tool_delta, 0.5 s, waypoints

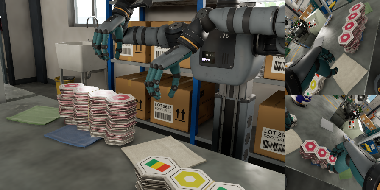R -104 111 896, 0 100 0, -67 0 -75, 33, tips 15 22 124, 21 70 126, 4 70 125, -12 70 122, -27 72 109. L 59 191 709, 0 100 0, 99 0 16, 27, tips 15 -26 125, 21 -68 126, 4 -68 125, -12 -68 122, -27 -72 109. Camera 369, 0 27 96, 100 0 0

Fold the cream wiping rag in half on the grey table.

R544555525501500504497t500502500i500500500m500499500r500499500l500500500 L510499553500500567497t500499500i500502500m500501500r500501500l500502500
